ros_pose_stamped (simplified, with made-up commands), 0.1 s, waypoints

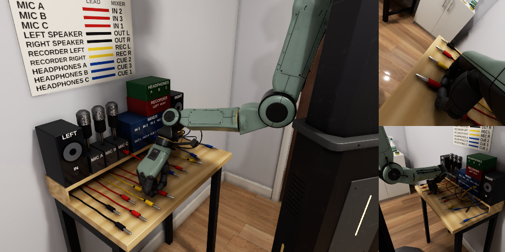R 215 386 -2, 0 -1 -100, -62 78 -1, 0, tips 22 45 128, 25 65 130, 8 52 79, -14 50 71. Base. Camera -464 469 539, 88 -25 -39, -27 -96 2
pose: {position: {x: 0.2155, y: 0.3864, z: -0.0022}, orientation: {x: -0.329, y: 0.944, z: -0.003, w: 0.000}}
gripper: {position: 0.0000}
thumb: {thumb_x: 0.0221, thumb_y: 0.0454, thumb_z: 0.1282}
index: {index_x: 0.0250, index_y: 0.0651, index_z: 0.1299}
middle: {middle_x: 0.0082, middle_y: 0.0524, middle_z: 0.0792}
ring: {ring_x: -0.0136, ring_y: 0.0496, ring_z: 0.0708}
base: {forward: 0.0000, left: 0.0000, turn_left: 0.000}

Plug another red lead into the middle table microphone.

pose: {position: {x: 0.2128, y: 0.3850, z: 0.0022}, orientation: {x: -0.335, y: 0.942, z: -0.003, w: 0.001}}
thumb: {thumb_x: 0.0231, thumb_y: 0.0536, thumb_z: 0.1238}
index: {index_x: 0.0263, index_y: 0.0588, index_z: 0.1268}
middle: {middle_x: 0.0082, middle_y: 0.0524, middle_z: 0.0766}
ring: {ring_x: -0.0136, ring_y: 0.0504, ring_z: 0.0687}
base: {forward: 0.0008, left: 0.0000, turn_left: 0.000}
